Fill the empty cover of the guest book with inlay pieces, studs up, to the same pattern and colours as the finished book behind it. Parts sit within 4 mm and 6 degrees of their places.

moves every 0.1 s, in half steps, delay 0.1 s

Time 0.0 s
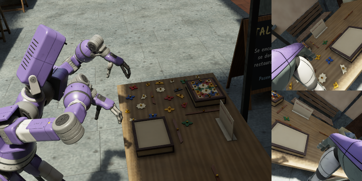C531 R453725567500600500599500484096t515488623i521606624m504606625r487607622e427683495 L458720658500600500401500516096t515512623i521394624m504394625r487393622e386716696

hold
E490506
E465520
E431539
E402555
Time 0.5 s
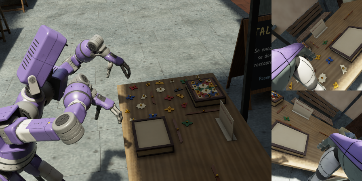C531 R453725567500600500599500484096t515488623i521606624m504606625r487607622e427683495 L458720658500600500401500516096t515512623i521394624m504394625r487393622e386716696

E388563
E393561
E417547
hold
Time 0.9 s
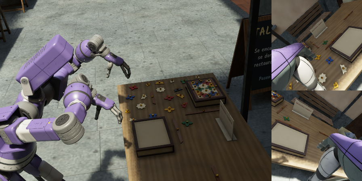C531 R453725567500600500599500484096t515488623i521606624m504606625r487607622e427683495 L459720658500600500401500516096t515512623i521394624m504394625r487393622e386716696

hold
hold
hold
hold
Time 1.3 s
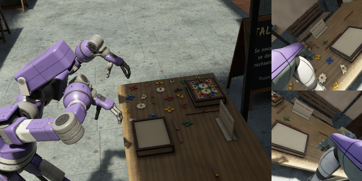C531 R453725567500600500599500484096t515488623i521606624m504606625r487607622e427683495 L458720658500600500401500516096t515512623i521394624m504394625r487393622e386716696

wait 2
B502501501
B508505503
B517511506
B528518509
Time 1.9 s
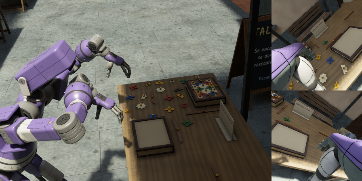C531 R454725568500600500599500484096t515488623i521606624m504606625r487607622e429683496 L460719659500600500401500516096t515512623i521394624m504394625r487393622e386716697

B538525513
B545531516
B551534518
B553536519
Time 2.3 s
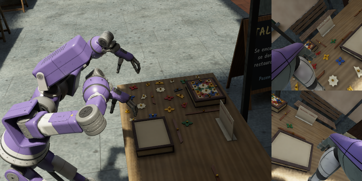C531 R473725581500600500599500488096t515488623i521606624m504606625r487607622e447683506 L475720672500600500401500512096t515512623i521394624m504394625r487393622e398717705

B554536519
B552535519
B550533518
B544529516
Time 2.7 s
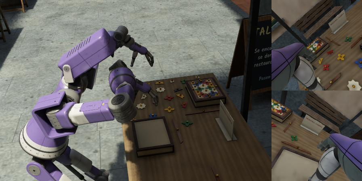C531 R497725599500600500600500494096t515488623i521606624m504606625r487607622e476683523 L494720691500600500400500506096t515512623i521394624m504394625r487393622e415717719

B537524513
B528519510
B518512506
B508505503
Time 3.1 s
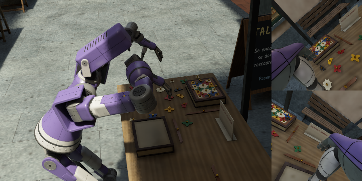C531 R513725612500600500600500497096t515488623i521606624m504606625r487607622e496683537 L506720704500600500400500503096t515512623i521394624m504394625r487393622e427716730

hold
hold
hold
hold
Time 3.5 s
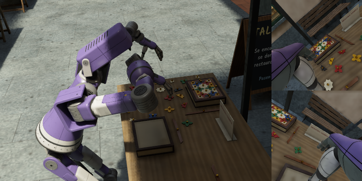C531 R513725613500600500600500498096t515488623i521606624m504606625r487607622e498683538 L506720704500600500400500502096t515512623i521394624m504394625r487393622e429716731

hold
hold
hold
hold
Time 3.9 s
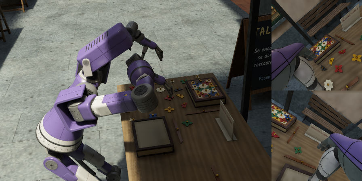C531 R513725613500600500600500498096t515488623i521606624m504606625r487607622e498683538 L506720704500600500400500502096t515512623i521394624m504394625r487393622e429716731

Ri498500500m500488501r500494501
Ri496500500m500457488r500467498
Ri495500500m502441464r502438474
Rm502455454r502444453
Ri498500500m502479464r504468449
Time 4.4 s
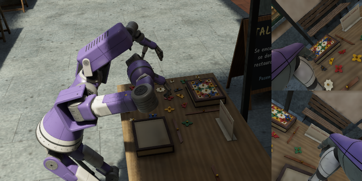C531 R513725613500600500600500498082t515488623i518606624m504565614r486572619e498683538 L506720704500600500400500502096t515512623i521394624m504394625r487393622e429716731

Rr502492471
Rm500498493
Rm500499496r500500495
R504502494t500505501i499495501
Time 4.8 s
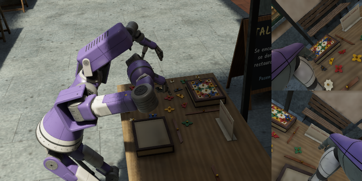C531 R513725613500600500600500498072t515488623i516605624m506544578r490540570e498683538 L506720704500600500400500502096t515512623i521394624m504394625r487393622e429716731

R511506481t500510501i499489501e489488477
R522512463500502500500t500512501i500489501e483486461
R532516448t500513500i500488500e482502447
R540520437500504500500t500512500i500487500
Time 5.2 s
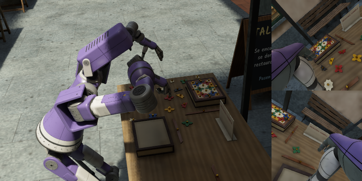C531 R516727609500600500600500497057t515497624i515595625m506543575r490540566e496681534 L506720704500600500400500502096t515512623i521394624m504394625r487393622e429717732

R547522431t500513500i500487500
R549526427500504500500t500514500i500487500
R549524425500504500500t500512500i500488500
R547524427500504500500t500510500i500489500
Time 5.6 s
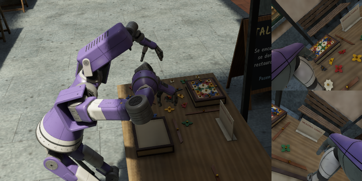C531 R525731595500600500600500495035t515512624i515580625m506543575r490540566e492686521 L506720704500600500400500502096t515512623i521394624m504394625r487393622e429717731

R547524427500504500500t500508500i500495500
R547524425500504498500t500501500i500496500
R547522425500504498500t500502500
R549522425500504500500i500497500m500500499
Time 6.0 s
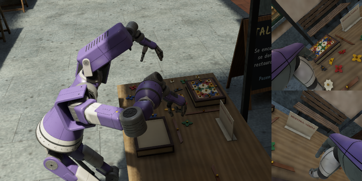C531 R535736579500600500600500492020t515522624i515571625m506543575r490540566e485692509 L506720704500600500400500502096t515512623i521394624m504394625r487393622e429717731

R547524427500504500500t501509498i501491498m500500498r500500498
R547524429t500501500i500499500m500501500r499500500
R549526427500504498500t500501500r500500501
R547524429i499504501r500500501
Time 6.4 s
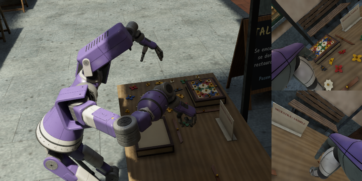C531 R545741563500600500599500490012t516527623i516565624m506543573r490540565e479696502 L506720704500600500400500502096t515512623i521394624m504394625r487393622e429717731

R547526427500504500500
R549524425500504500500
R547526425500504500500
R547524425500504498500
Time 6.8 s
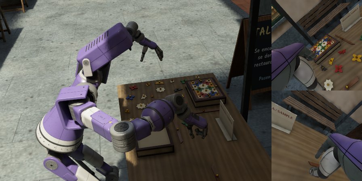C531 R556747548499600500599501487017t515525624i515569625m506544574r490540566e476700499 L506720704500600500400500502096t515512623i521394624m504394625r487393622e429717731

R549524427498504498500
R549530427498504498500
R544542435
R536552444
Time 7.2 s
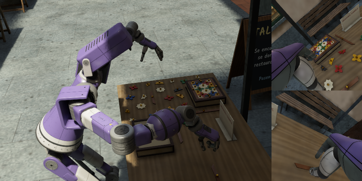C531 R566752532500600500599500484017t515525624i515569625m506544574r490540566e476703498 L506720704500600500400500502096t515512623i521394624m504394625r487393622e429717731

R527552460
R520544473
R513534483
R509522489500502500500
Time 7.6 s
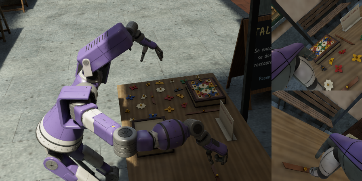C531 R572763523500600500599500484017t515525624i515569625m506544574r490540566e478707500 L506720704500600500400500502096t515512623i521394624m504394625r487393622e429717731

hold
R502502500
R500500500
hold
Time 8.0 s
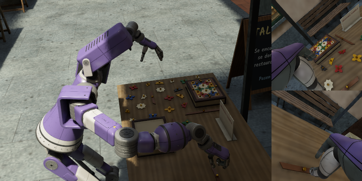C531 R573766521500600500599500483017t515525624i515569625m506544574r490540566e478709501 L506720704500600500400500502096t515512623i521394624m504394625r487393622e429716731

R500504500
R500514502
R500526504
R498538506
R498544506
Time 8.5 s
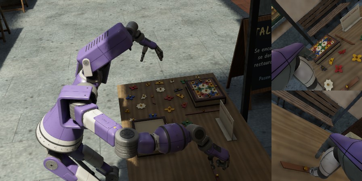C531 R573768522500600500599500483017t515525624i515569625m506544574r490540566e478710501 L506720704500600500400500502096t515512623i521394624m504394625r487393622e429716731

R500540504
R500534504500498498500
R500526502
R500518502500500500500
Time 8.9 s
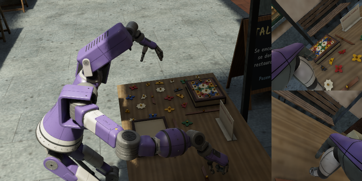C531 R573777523500600500599500484017t515525624i515569625m506544574r490540566e479713502 L506720704500600500400500502096t515512623i521394624m504394625r487393622e429716731

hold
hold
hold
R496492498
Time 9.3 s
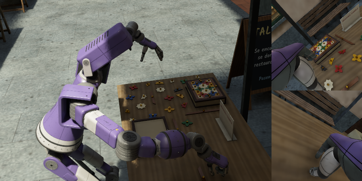C531 R573779523500600500599500484017t515525624i515569625m506544574r490540566e479714503 L506720704500600500400500502096t515512623i521394624m504394625r487393622e429716731

R490486497
R480482497
R472484496e479482479
R464490496
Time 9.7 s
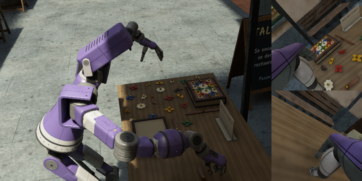C531 R570776522500600500599500484017t515525624i515569625m506544574r490540566e477713500 L506720704500600500400500502096t515512623i521394624m504394625r487393622e429716731

R460496495
R458500495
R458502495
R468510496
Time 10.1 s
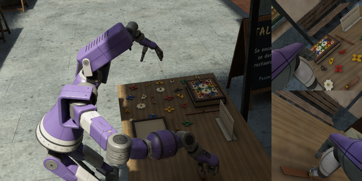C531 R562775521500600500599500484017t515525624i515569625m506544574r490540566e471711495 L506720704500600500400500502096t515512623i521394624m504394625r487393622e429716731

R480516497
R490518497
R494516498
hold
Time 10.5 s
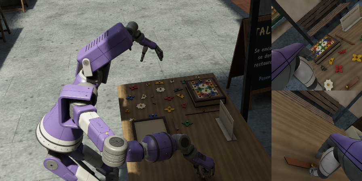C531 R558778521500600500599500484017t515525624i515569625m506544574r490540566e467711493 L506720704500600500400500502096t515512623i521394624m504394625r487393622e429716731

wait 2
R500500500
R500502500
R500504500
R500506502
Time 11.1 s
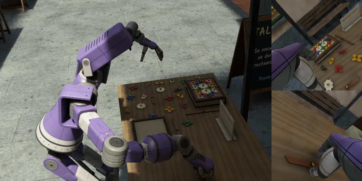C531 R557779521500600500599500484017t515525624i515569625m506544574r490540566e467712493 L506720704500600500400500502096t515512623i521394624m504394625r487393622e429716731

hold
R500504500
R500504500
R500504500
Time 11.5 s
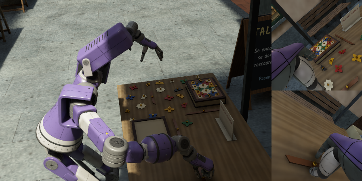C531 R557780521500600500599500484017t515525624i515569625m506544574r490540566e467712493 L506720704500600500400500502096t515512623i521394624m504394625r487393622e429716731

R500504500
R500504500
R500504500
R500504500
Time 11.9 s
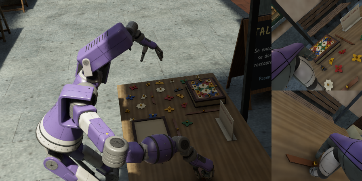C531 R557781521500600500599500484017t515525624i515569625m506544574r490540566e467713493 L506720704500600500400500502096t515512623i521394624m504394625r487393622e429716731

R500504500
R500506500
R500500500i500501500
Rt500499500
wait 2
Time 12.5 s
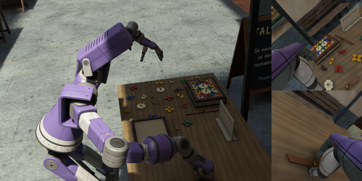C531 R557781521500600500599500484017t515525624i515569625m506544574r490540566e467713493 L506720704500600500400500502096t515512623i521394624m504394625r487393622e429716731

hold
hold
R500496500
R500492500500500502500
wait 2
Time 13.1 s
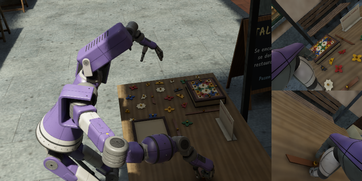C531 R557780521500600500599500484018t515524624i515570625m506544574r490540566e467713493 L506720704500600500400500502096t515512623i521394624m504394625r487393622e429716731

hold
Rt500504500i500496500
hold
Rt500504500i500495500
Rt500504500i500495500
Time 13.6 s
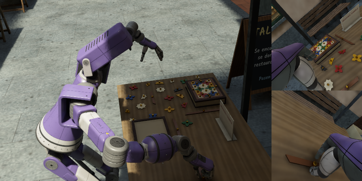C531 R557780521499600500599501484013t515527624i516567625m506544574r490540566e468712493 L506720704500600500400500502096t515512623i521394624m504394625r487393622e429716731

Ri500495500
Rt499503500i500495500
Rt499503500i500495500
Rt499504500i500495500
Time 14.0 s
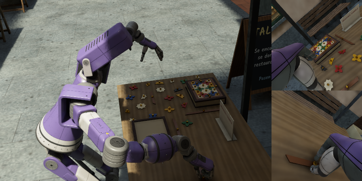C531 R557780521499600500599501484007t515531624i516561626m506544574r490540566e468712493 L506720704500600500400500502096t515512623i521394624m504394625r487393622e429716731

Rt500504500i500495500
Rt500504500i500495500
Rt501502499i501497499
Rt501506498i501493497m500500498r500500499
